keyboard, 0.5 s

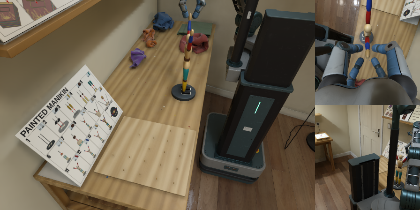R 157 348 1005, -5 93 -36, -69 23 68, 40, tips 0 -30 158, 29 0 158, 0 30 158, -29 0 157. Base. Camera 758, 0 68 73, 100 0 0

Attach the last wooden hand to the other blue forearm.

> d5 r22 w12 i1 e1 l1 z14 thumb 0 -4 0 index 4 0 0 middle 0 5 0 ring -4 0 0
